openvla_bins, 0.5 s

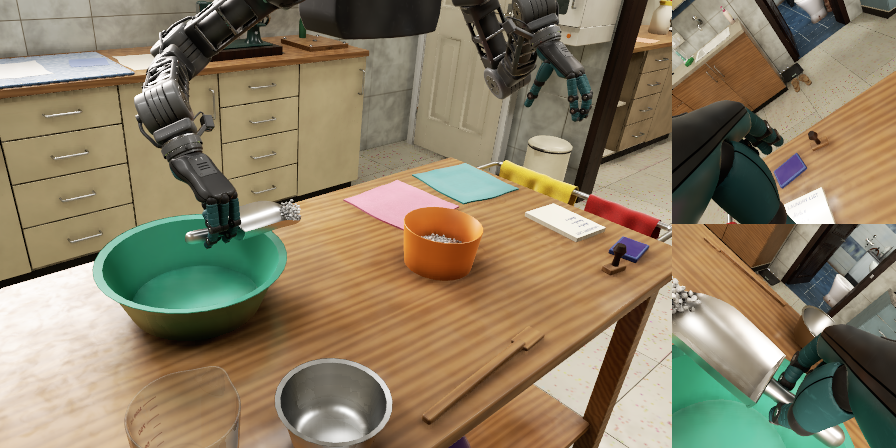R -198 18 922, -5 91 41, 75 31 -58, 0, tips 17 43 124, 22 61 123, 6 33 83, -13 58 123. L 469 -250 1198, -5 88 47, -63 -39 67, 96, tips 15 12 123, 21 -106 124, 4 -106 125, -13 -107 122. Camera 602, 5 -88 -47

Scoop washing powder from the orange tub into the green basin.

41 134 97 125 127 132 0 128 128 128 128 128 128 128 128 128 128 128 128 128 128 128 128 128 128 255 128 128 128 128 128 128 128 128 128 128 128 128
